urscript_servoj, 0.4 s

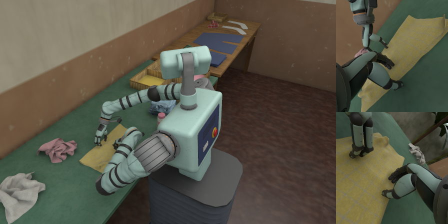R joints 73 20 -73 48 125 -60 -49, 556 6 13, 1 0 -100, 0 100 0, 32, tips 13 17 105, 18 61 105, 4 61 105. L joints 43 21 -65 108 39 -110 112, 418 3 13, 4 0 -100, -100 2 -4, 47, tips 12 -9 104, 17 -69 106, 3 -69 105. Torso joints 251. Base. Camera -266 730 1016, 38 -70 -60, -87 -49 2
servoj([1.2659, 0.3536, -1.2768, 0.8299, 2.1895, -1.0500, -0.8516]) # right
rq_move(155) # right
set_thumb([0.013, 0.017, 0.105]) # right
set_index([0.018, 0.061, 0.105]) # right
set_middle([0.004, 0.061, 0.105]) # right
servoj([0.7522, 0.3695, -1.1266, 1.8773, 0.6762, -1.9277, 1.9582]) # left
rq_move(107) # left
set_thumb([0.012, -0.009, 0.104]) # left
set_index([0.017, -0.069, 0.106]) # left
set_middle([0.003, -0.069, 0.105]) # left
set_torso([0.251])
set_base([0.000, 0.000, 0.0000])

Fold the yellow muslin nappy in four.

servoj([1.2626, 0.3470, -1.2736, 0.8151, 2.1927, -1.0542, -0.8623]) # right
rq_move(207) # right
set_thumb([0.012, 0.025, 0.105]) # right
set_index([0.018, 0.053, 0.105]) # right
set_middle([0.004, 0.053, 0.105]) # right
servoj([0.7530, 0.3721, -1.1337, 1.8688, 0.6634, -1.9137, 1.9576]) # left
rq_move(175) # left
set_thumb([0.013, -0.014, 0.104]) # left
set_index([0.017, -0.060, 0.106]) # left
set_middle([0.003, -0.061, 0.105]) # left
set_base([0.000, 0.000, 0.0001])
